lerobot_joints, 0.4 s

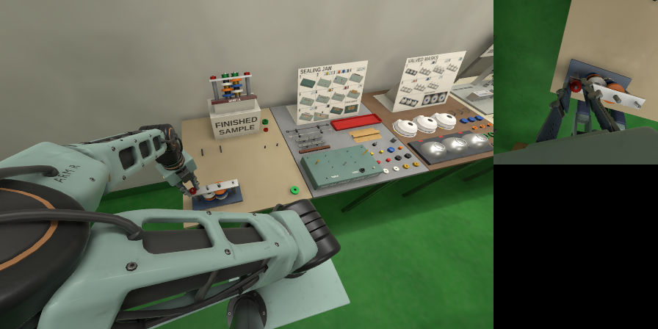R joints -100 45 -71 125 56 53 141, 305 263 128, -1 0 -100, 55 -84 0, 26. Torso joints 382. Base. Camera -11 119 706, 54 -13 -83, -23 -97 0
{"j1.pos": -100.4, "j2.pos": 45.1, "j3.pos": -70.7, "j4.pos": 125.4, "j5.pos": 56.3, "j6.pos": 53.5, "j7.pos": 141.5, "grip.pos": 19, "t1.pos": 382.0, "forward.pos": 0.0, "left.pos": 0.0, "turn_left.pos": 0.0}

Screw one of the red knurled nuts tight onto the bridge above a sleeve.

{"j1.pos": -100.7, "j2.pos": 45.3, "j3.pos": -71.0, "j4.pos": 125.5, "j5.pos": 56.6, "j6.pos": 53.7, "j7.pos": 143.1, "grip.pos": 29, "t1.pos": 382.0, "forward.pos": 0.0, "left.pos": 0.0, "turn_left.pos": 0.0}
